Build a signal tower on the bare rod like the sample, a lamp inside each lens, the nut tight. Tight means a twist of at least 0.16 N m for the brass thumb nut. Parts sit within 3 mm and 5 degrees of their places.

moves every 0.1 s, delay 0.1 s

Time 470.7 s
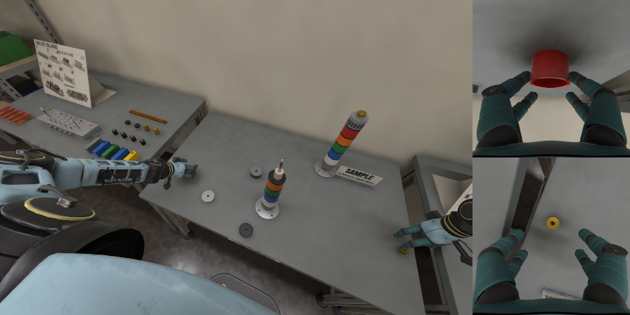C552 R649663289501600500400501493080t519452631i519548631m481548631r481452631e619566231 L443671369534572561413500548053t519533631i519464632m481471631r481531631e393576293

Lm500505500r500494500
Lm500505500r500494500
Lm500505500r500494500
Lm500505500r500494500
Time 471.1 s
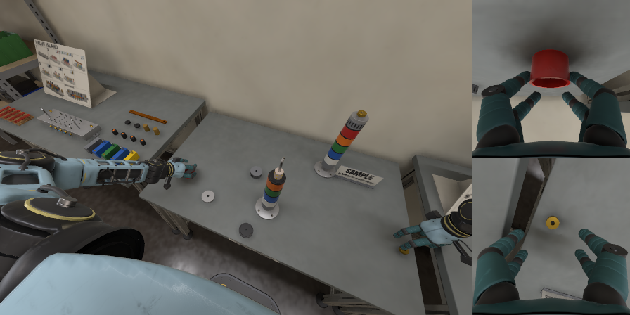C552 R649663289501600500400501493080t519452631i519548631m481548631r481452631e619566231 L443671369534572561413500548053t519533631i519464632m481477631r481525631e393576293

Lm500505500r500494500
Lm500505500r500494500
Lm500505500r500494500
Lm500505500r500494500
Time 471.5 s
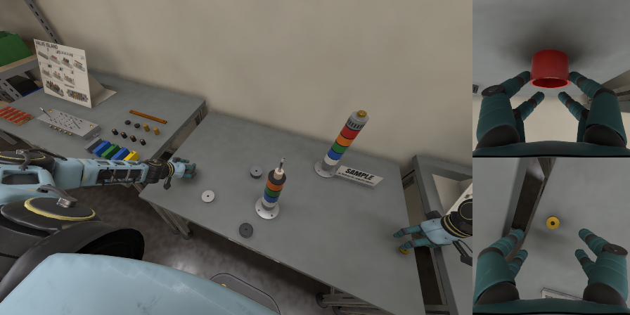C552 R649663289501600500400501493080t519452631i519548631m481548631r481452631e619566231 L443671369534572561413500548053t519533631i519464632m481483631r481518631e393576293

Lm500505500r500494500
Lm500505500r500494500
Lm500505500r500494500
Lm500505500r500494500
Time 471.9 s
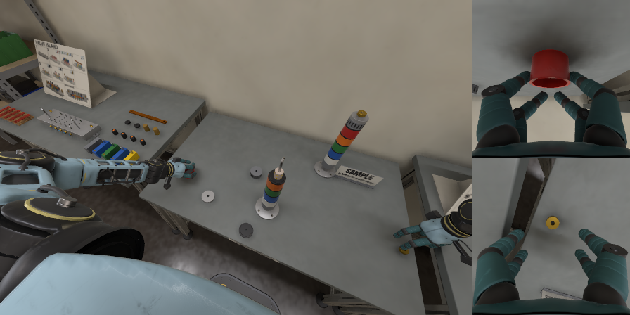C552 R649663289501600500400501493080t519452631i519548631m481548631r481452631e619566231 L443671369534572561413500548053t519533631i519464632m481488631r481511632e393576293

Lm500505500r500494500
Lm500505500r500495500
Lt500498500i500502500m500502500r500498499
Lt500493499i500510499m500508496r500491496
Lt500488497i500518496m500515491r500485491
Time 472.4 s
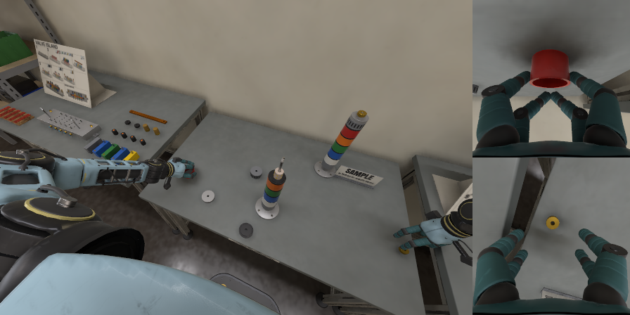C552 R649663289501600500400501493080t519452631i519548631m481548631r481452631e619566231 L443671369534572561413500548052t519532631i519464632m481493631r481506631e393576293

Lt500486497i500522495m500518490r500482489
hold
Lt500486497i500522495m500518491r500482490
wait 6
L499496499
L499492499
L500483499
